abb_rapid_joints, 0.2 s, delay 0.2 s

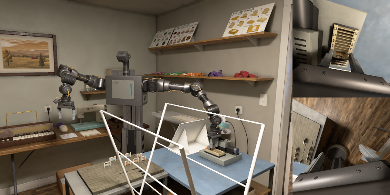R joints 113 27 -118 88 -73 21 150, 580 -255 1146, 0 0 -100, 0 -100 0, 110. L joints 78 92 -126 65 -45 19 -57, 197 792 909, 0 -1 -100, 79 -62 1, 49. Torso joints 871. Base. Camera 1836 760 1502, -94 -30 -14, -30 95 0
T_ROB_R: MoveAbsJ [112.7,26.9,-118.1,88.4,-73.2,20.7,149.6], vmax, fine, tool0;
T_ROB_R: g_MoveTo 110.0;
T_ROB_L: MoveAbsJ [78.0,92.2,-126.1,65.2,-44.8,19.4,-57.4], vmax, fine, tool0;
T_ROB_L: g_MoveTo 49.2;
Set_torso [871.5];
Set_base [0.0,0.0,0.0];

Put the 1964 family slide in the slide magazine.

T_ROB_L: MoveAbsJ [76.3,90.8,-127.9,64.5,-41.5,20.4,-55.3], vmax, fine, tool0;
T_ROB_L: g_MoveTo 45.3;
